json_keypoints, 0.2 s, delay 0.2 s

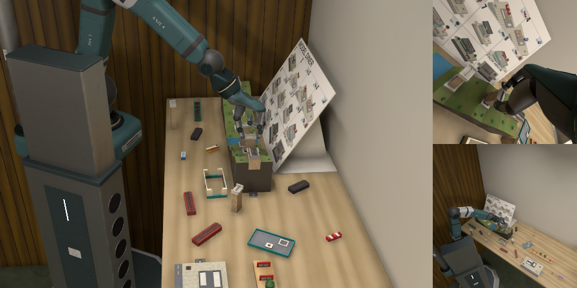R 128 -463 129, -17 -8 -98, 37 -93 1, 16, tips 15 25 124, 16 67 125, 7 45 63. Base. Camera -1026 -845 867, 78 33 -54, 39 -92 1
{"arm": {"points": [148.7, -453.0, 247.3, 121.6, -446.1, 129.2, 134.9, -479.6, 129.7], "thumb": [15.2, 25.0, 123.7], "index": [15.7, 67.3, 125.3], "middle": [6.5, 44.7, 63.0]}, "base": [0.0, 0.0, 0.000]}

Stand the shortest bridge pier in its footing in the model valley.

{"arm": {"points": [148.3, -452.7, 245.5, 124.1, -452.8, 127.5, 131.7, -472.2, 127.8], "thumb": [17.2, 34.0, 122.7], "index": [16.0, 57.7, 123.0], "middle": [6.6, 44.8, 63.0]}, "base": [0.2, 0.0, 0.000]}
